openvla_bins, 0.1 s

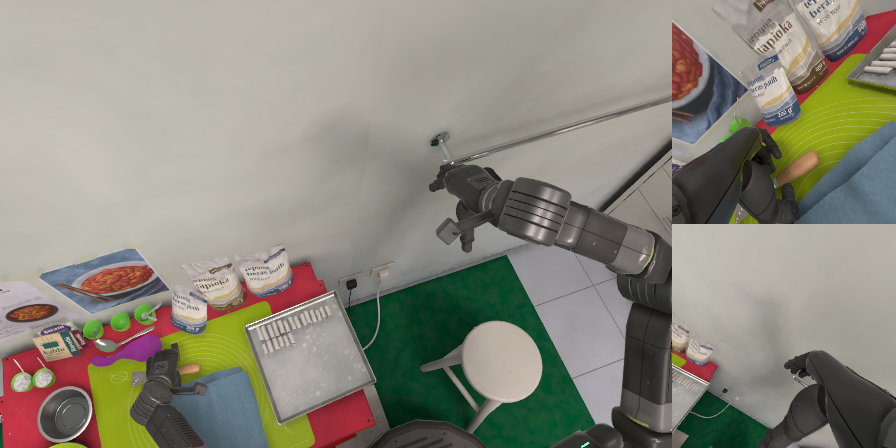R 189 -15 847, -2 43 90, -33 -85 40, 96, tips 15 -12 123, 21 106 124, 4 106 125, -13 107 122, -28 104 102. L -410 381 1347, -2 43 90, 17 89 -42, 23, tips 16 -21 106, 16 -73 107, 6 -44 74, -10 -40 66, -21 -39 60. Camera 1410, 2 -43 -90

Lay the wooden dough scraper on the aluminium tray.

128 128 128 128 128 128 255 128 128 128 128 128 128 128 128 128 128 128 128 128 128 128 128 128 128 128 128 128 62 128 128 128 128 128 128 128 128 128 128 128 128 128 128 128
